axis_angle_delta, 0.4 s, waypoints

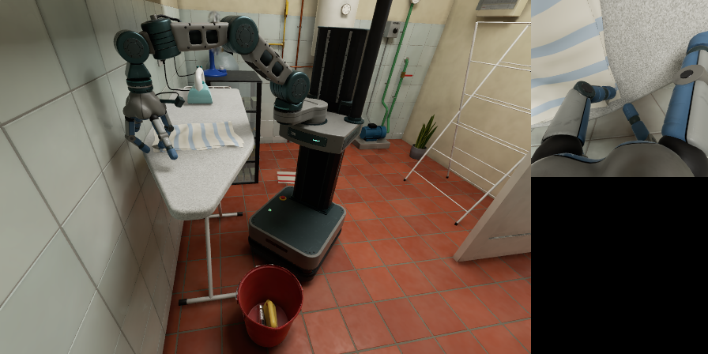R 690 -213 903, 1 0 -100, 99 -15 1, 24, tips 0 -22 157, 124 0 138, 0 22 157, -124 0 139. Camera 1037 425 1229, -70 -46 -55, -58 82 4

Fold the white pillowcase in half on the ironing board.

position: -0.5 0.9 3.9; rotation: -0.08 -0.43 -0.90 0.5; gripper: 2.5; thumb: 0.0 0.0 0.0; index: 0.0 0.0 0.0; middle: 0.0 -0.1 0.0; ring: 0.0 0.0 0.0
